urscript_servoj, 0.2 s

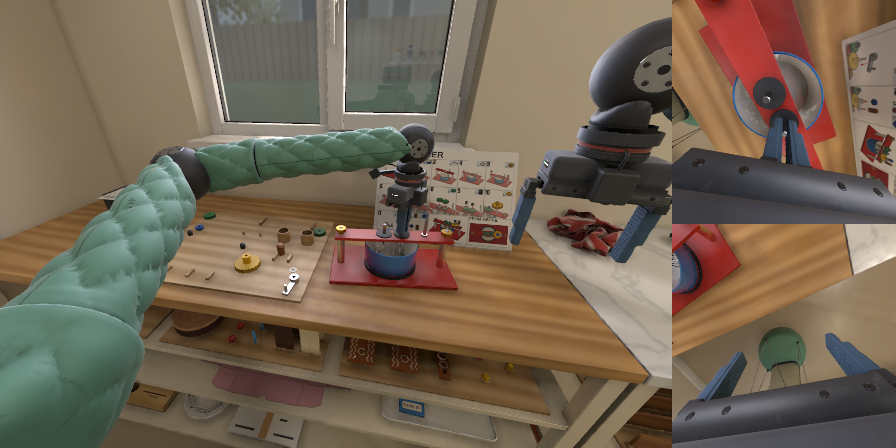R joints 113 49 -85 125 -64 99 -101, 556 -149 261, 0 0 -100, 0 -100 0, 110. L joints 98 37 -88 103 98 -95 -44, 761 96 129, 0 0 -100, 94 -35 0, 7. Torso joints 505. Base. Camera 147 33 462, 82 33 -48, 37 -93 0
servoj([1.9803, 0.8489, -1.4841, 2.1880, -1.1252, 1.7266, -1.7556]) # right
rq_move(0) # right
servoj([1.7157, 0.6444, -1.5328, 1.7980, 1.7053, -1.6610, -0.7621]) # left
rq_move(239) # left
set_torso([0.505])
set_base([0.000, 0.000, 0.0000])

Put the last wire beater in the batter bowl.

servoj([1.7130, 0.6456, -1.5335, 1.7995, 1.7028, -1.6588, -0.7622]) # left
rq_move(255) # left
set_base([0.000, 0.000, -0.0001])
